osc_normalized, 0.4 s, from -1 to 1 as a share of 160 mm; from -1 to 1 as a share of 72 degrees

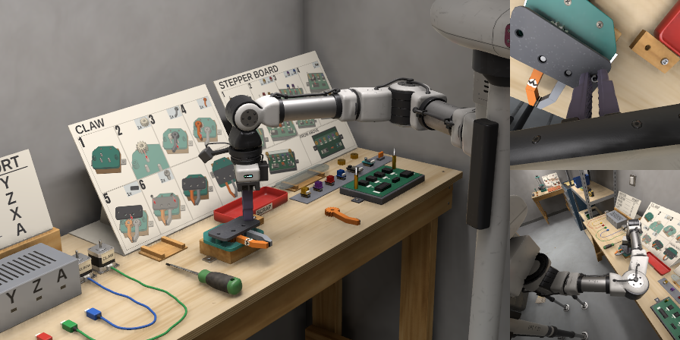R 688 302 74, 0 0 -100, 93 -38 0, 9. Camera -815 1041 796, 84 -42 -35, -46 -89 -3

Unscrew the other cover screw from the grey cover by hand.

[0.000, 0.000, 0.000, 0.000, 0.000, 0.003, 0.56]
